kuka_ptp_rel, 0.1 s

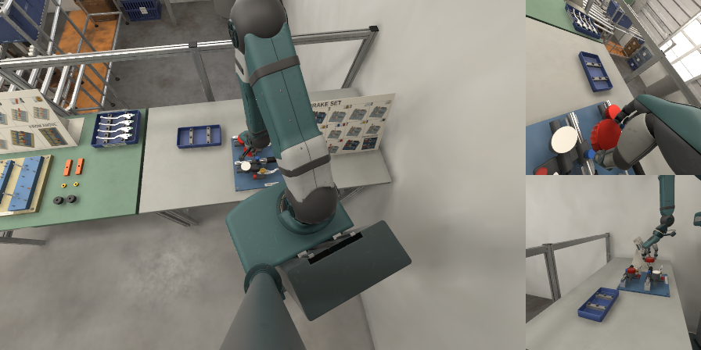R joints 0 46 140 -37 -9, 422 9 191, -10 -9 -99, 99 12 -11, 33, tips 15 14 124, 15 79 125, 6 45 63. Torso joints 925. Base. Head -25 68. Camera -8 149 1002, 34 -16 -93, -42 -91 0

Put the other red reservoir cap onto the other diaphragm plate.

PTP_REL {A1 -1.72, A2 1.87, A3 0.43, A4 -2.45, A5 -0.19}
GRIP(17.3)
